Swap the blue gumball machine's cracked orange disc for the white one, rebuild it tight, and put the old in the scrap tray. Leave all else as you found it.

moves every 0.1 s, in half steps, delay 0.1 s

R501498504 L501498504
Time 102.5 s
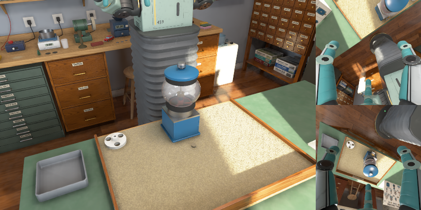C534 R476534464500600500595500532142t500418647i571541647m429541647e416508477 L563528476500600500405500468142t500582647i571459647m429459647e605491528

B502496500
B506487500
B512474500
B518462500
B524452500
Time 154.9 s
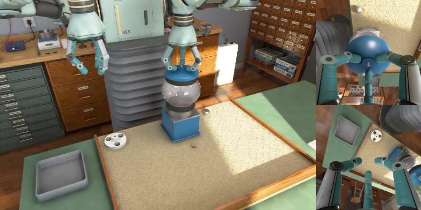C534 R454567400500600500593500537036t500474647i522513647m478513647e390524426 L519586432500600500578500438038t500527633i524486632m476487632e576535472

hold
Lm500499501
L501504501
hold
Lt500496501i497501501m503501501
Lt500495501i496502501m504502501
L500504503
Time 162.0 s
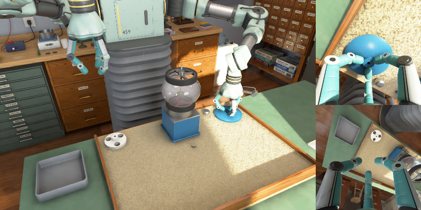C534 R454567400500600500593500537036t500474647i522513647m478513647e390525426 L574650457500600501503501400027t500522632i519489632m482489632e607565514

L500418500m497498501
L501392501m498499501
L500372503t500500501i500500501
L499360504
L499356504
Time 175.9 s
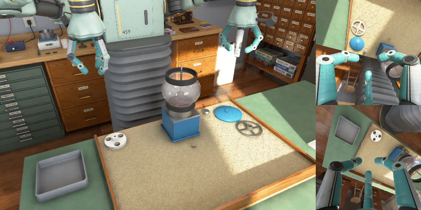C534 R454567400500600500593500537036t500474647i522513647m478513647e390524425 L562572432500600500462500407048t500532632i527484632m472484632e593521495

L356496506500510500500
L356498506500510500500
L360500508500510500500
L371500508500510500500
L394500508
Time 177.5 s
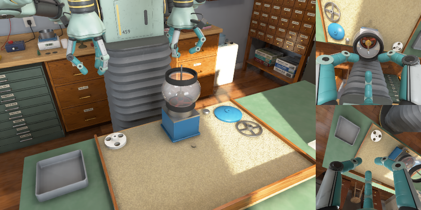C534 R454567400500600500593500537036t500474647i522513647m478513647e390524425 L518572433500600500452500412048t500532632i527484632m472484632e574519475

L504498504
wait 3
L500498503
hold
hold
Lt500503503i503498503m497498503
Lt500521509i519489510m482489510
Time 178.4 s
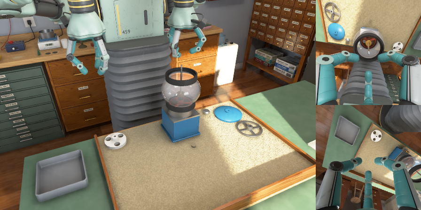C534 R454567400500600500593500537036t500474647i522513647m478513647e390524425 L519572433500600500452500412048t500532632i527484632m472484632e574519476

Lt500549507i544474509m456474509
Lt500565495i559466496m441466496
Lt500555486i550471486m450471486
Lt500531486
hold
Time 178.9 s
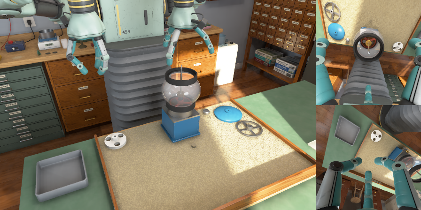C534 R454567400500600500593500537036t500474647i522513647m478513647e390524425 L518572433500600500452500412142t500603632i590448634m411448634e574519476

hold
hold
L500512503t500492507i492505505m508505505
L500526503t500488510i489507508m511507508
L501542504t500489509m511507508
L501552504t500487510i491505507m510506509
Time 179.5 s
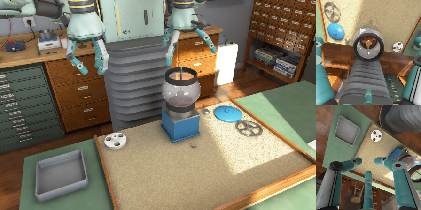C534 R454567400500600500593500537036t500474647i522513647m478513647e390524425 L518574433500600500452500412142t500602633i589449634m411449633e575520475

L501560504t500495504m505503504
L501562504t500494504i494503505m505503504
L500562503t500497501i495503503m506503503
L501558501t500487505i483510507m518510508
L500558503t500497501i493504504m505503503e507550490
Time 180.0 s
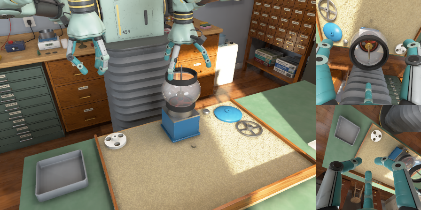C534 R454567400500600500593500537036t500474647i522513647m478513647e390524425 L519585433500600500452500412142t500591642i579454641m421455641e576527474

L500558503t500490504i483509507m514508506
L500558503t500505498i507496497m492496497
L500556503
L501546501
L501534504
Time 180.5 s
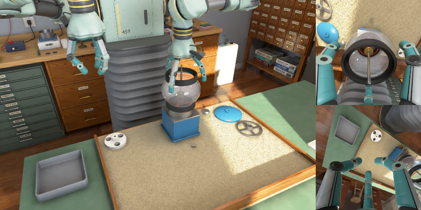C534 R454567400500600500593500537036t500474647i522513647m478513647e390524425 L518597433500600501452500412142t500586644i572458645m427458645e577535472

L501524504m499499499
L500516503
hold
hold
hold
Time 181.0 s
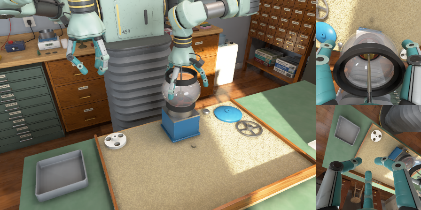C534 R454567400500600500593500537036t500474647i522513647m478513647e390524425 L519602433500600500452500412142t500589642i576456643m423456643e577539472

hold
Lt500495504i498501502m504502503
L500498503t500487504i491505504m510506504
Li490506503m511506503
L500500503500498500500t500503499i490505503m510505502
Lt500509497i490506501m511506500
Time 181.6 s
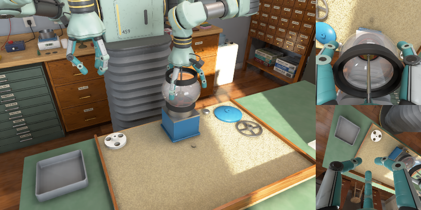C534 R454567400500600500593500537036t500474647i522513647m478513647e390524425 L518602433500600500452500412142t500578646i570460646m431461646e577539472

Lt500506499i496502502m504502502
Lt500495502i491505503m509505503
Lt500491504i488507503m512507503
Lt500488505i484509502m516509502
L501498501i482510502m518510502
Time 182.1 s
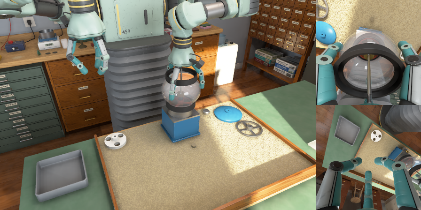C534 R454567400500600500593500537036t500474647i522513647m478513647e390524425 L519602433500600501453501412136t500581646i564463647m436464647e577539472

Lt500492503i480510502m520510502
L500496503499502499500t500493502i481510502m519509502
L500492503t500491502i480510502m521510502
L500484503t500491502i478511501m523511501
L501476504t500490503i476512502m525511502
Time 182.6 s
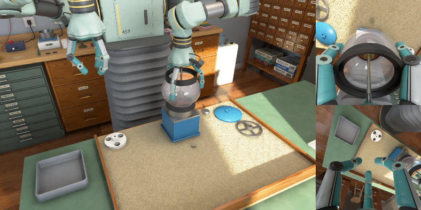C534 R454567400500600500593500537036t500474647i522513647m478513647e390524425 L519602433500600500453501412131t500577648i562465647m438465647e577539471

L501472504t500489503i474513502m527512502
L501476504499500501500t500488503i472513501m528513501
L500484503t500487503i470514501m530513501
Lt500486503i468515501m532514501
Lt500486503i466516501m533515501
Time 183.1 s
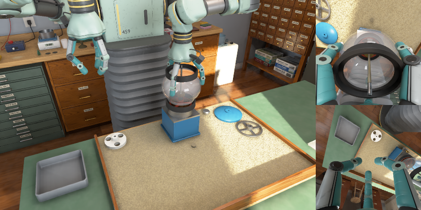C534 R454567400500600500593500537036t500474647i522513647m478513647e390524425 L519599433500600500452500412132t500577648i563464647m437464647e577537472

Lt500485504i464516501m535516501
Lt500484504i463517500m536516500
L500494503t500483504i461517500m538517500
L500482503t500482503i460518499m540517499
L500466503t500481504i458519499m541518499
L500438503t500480504i457519499m543518499
L500410503i455520498m544519498
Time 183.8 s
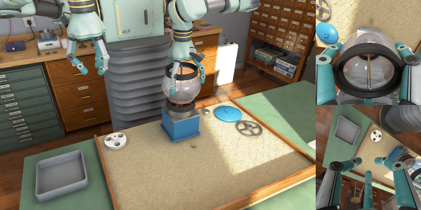C534 R454567400500600500593500537036t500474647i522513647m478513647e390524425 L519596433500600500452500412131t500576648i563464647m438464647e577536472

L500384503t500479504i453520497m545520497
L500366503t500478504i452521497m547520497
L497362503
L497368503t500477504
L503388500500502500500
